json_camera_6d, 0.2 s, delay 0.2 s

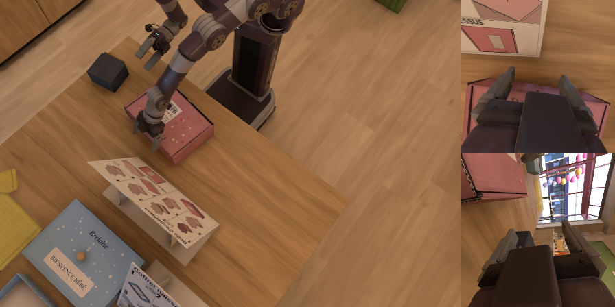R -342 -364 1429, -58 80 -15, -7 -23 -97, 94. L -322 -51 1369, -37 62 70, -69 -68 24, 92. Base. Camera 1355, 4 -37 -93
{"right": {"position": [-0.342, -0.364, 1.429], "rotation": [0.809, 0.557, -0.186, -0.065, -0.230, -0.971], "gripper": 0.094}, "left": {"position": [-0.322, -0.051, 1.369], "rotation": [-0.625, 0.391, -0.676, -0.689, -0.684, 0.241], "gripper": 0.092}, "base": [0.000, 0.000, 0.000]}

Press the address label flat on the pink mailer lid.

{"right": {"position": [-0.342, -0.364, 1.429], "rotation": [0.809, 0.557, -0.187, -0.065, -0.230, -0.971], "gripper": 0.094}, "left": {"position": [-0.309, -0.059, 1.379], "rotation": [-0.605, 0.405, -0.686, -0.711, -0.663, 0.235], "gripper": 0.092}, "base": [0.000, 0.000, 0.000]}
